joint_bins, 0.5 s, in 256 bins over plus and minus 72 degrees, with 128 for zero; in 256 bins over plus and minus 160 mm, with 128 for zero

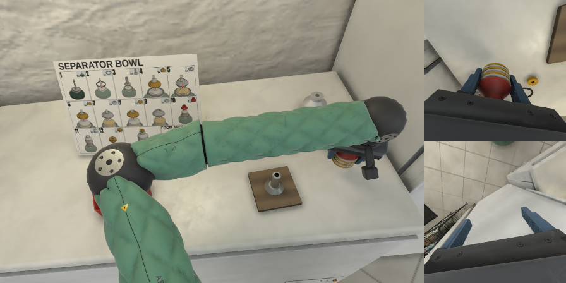R joints 95 51 -66 109 -77 115 -118, 692 -262 239, 0 0 -100, 0 100 0, 110. L joints 103 46 -94 116 86 -85 66, 735 141 78, 26 -2 -97, 8 100 0, 58. Torso joints 505. Camera 285 348 662, 59 21 -78, 24 -97 -8

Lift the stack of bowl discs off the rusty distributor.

128 128 128 128 128 128 128 255 121 128 125 129 120 132 129 198 128
